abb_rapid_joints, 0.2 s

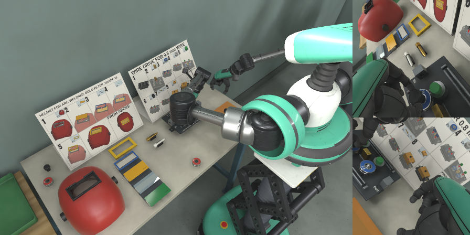R joints 78 46 -92 116 48 -58 53, 458 -54 153, 0 1 -100, 89 45 0, 32, tips 15 14 124, 15 79 125, 6 44 74, -10 40 66, -21 39 59. L joints 80 26 -98 84 65 -110 153, 475 167 105, -1 0 -100, 7 -100 0, 13, tips 16 -27 124, 15 -67 126, 6 -43 74, -10 -40 66, -21 -39 59. Torso joints 367. Base. Camera -219 730 1032, 55 -41 -73, -60 -80 0
T_ROB_R: MoveAbsJ [78.4,46.3,-91.9,115.7,47.9,-58.4,53.4], vmax, fine, tool0;
T_ROB_R: g_MoveTo 32.3;
T_ROB_R: Set_thumb [15.5,14.2,124.4];
T_ROB_R: Set_index [15.2,79.3,125.2];
T_ROB_R: Set_middle [6.5,43.6,73.9];
T_ROB_R: Set_ring [-9.9,40.0,66.2];
T_ROB_R: Set_little [-21.3,38.5,59.2];
T_ROB_L: MoveAbsJ [80.2,25.9,-98.2,84.3,65.3,-109.9,153.1], vmax, fine, tool0;
T_ROB_L: g_MoveTo 12.8;
T_ROB_L: Set_thumb [15.6,-27.1,124.2];
T_ROB_L: Set_index [14.7,-66.5,125.6];
T_ROB_L: Set_middle [6.5,-43.2,74.1];
T_ROB_L: Set_ring [-10.0,-39.8,65.9];
T_ROB_L: Set_little [-21.3,-39.0,59.4];
Set_torso [367.1];
Set_base [0.0,0.0,0.0];

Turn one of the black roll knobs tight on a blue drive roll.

T_ROB_R: MoveAbsJ [78.5,46.2,-91.9,115.8,47.9,-58.5,53.5], vmax, fine, tool0;
T_ROB_R: g_MoveTo 32.5;
T_ROB_R: Set_thumb [15.3,13.6,124.2];
T_ROB_R: Set_index [15.2,79.4,125.3];
T_ROB_R: Set_middle [6.2,42.8,73.2];
T_ROB_R: Set_ring [-9.9,40.0,66.3];
T_ROB_R: Set_little [-20.6,38.7,58.6];
T_ROB_L: MoveAbsJ [82.6,30.3,-101.8,93.4,58.9,-104.0,141.9], vmax, fine, tool0;
T_ROB_L: g_MoveTo 0.0;
T_ROB_L: Set_thumb [15.5,-32.3,123.1];
T_ROB_L: Set_index [16.3,-58.5,123.6];
T_ROB_L: Set_middle [6.4,-43.1,74.0];
T_ROB_L: Set_ring [-10.1,-40.3,64.9];
T_ROB_L: Set_little [-21.2,-39.1,58.4];
Set_base [-0.1,-0.1,0.0];
